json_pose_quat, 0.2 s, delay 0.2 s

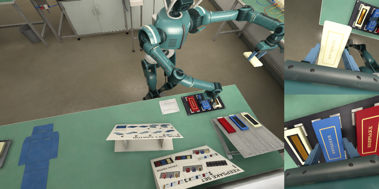R 543 34 40, 3 4 -100, -37 -93 -5, 60. L 515 367 327, 1 -7 -100, -34 -94 6, 60. Base. Camera 641 -646 990, -39 26 -88, 53 84 1
{"right": {"position": [0.543, 0.034, 0.040], "rotation": [0.022, -0.982, 0.186, -0.013], "gripper": 0.060}, "left": {"position": [0.515, 0.367, 0.327], "rotation": [0.034, 0.984, -0.174, 0.010], "gripper": 0.060}, "base": [0.000, 0.000, 0.000]}

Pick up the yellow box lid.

{"right": {"position": [0.542, 0.034, 0.027], "rotation": [0.000, -0.982, 0.188, -0.002], "gripper": 0.049}, "left": {"gripper": 0.049}}
